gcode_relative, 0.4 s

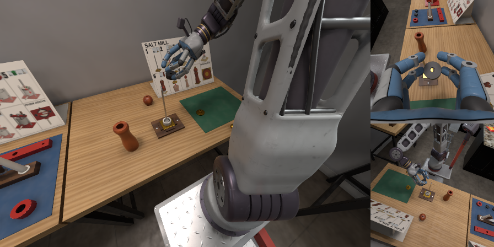R 727 -10 263, 2 81 -58, 100 -4 -2, 22, tips 18 -21 145, 18 17 144, -18 26 146, -18 -26 146. Camera 299 153 483, 57 -31 -76, -48 -88 0

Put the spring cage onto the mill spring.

G91 G1 X-20.9 Y34.1 Z2.9 A0.5 B-0.8 C1.6 S21.7
